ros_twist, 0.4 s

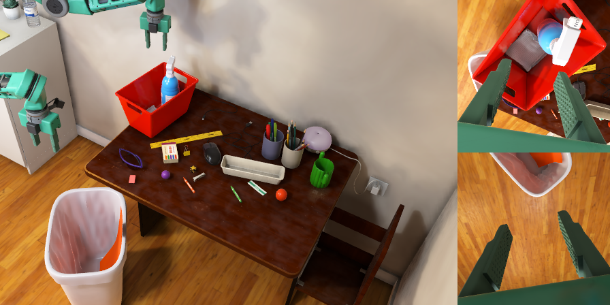R 410 -228 1045, 0 0 -100, 99 17 0, 59. L 398 401 1075, 0 0 -100, 94 34 0, 55. Base. Camera 1394 -973 2184, -30 64 -70, 87 48 7

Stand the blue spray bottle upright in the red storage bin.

right_twist: {linear: {x: 0.000, y: 0.000, z: 0.000}, angular: {x: 0.00, y: 0.00, z: 0.00}}
right_gripper: {position: 0.059}
left_twist: {linear: {x: -0.011, y: -0.006, z: 0.015}, angular: {x: 0.00, y: 0.00, z: 0.00}}
left_gripper: {position: 0.055}
cmd_vel: {linear: {x: 0.000, y: 0.000}, angular: {z: 0.000}}
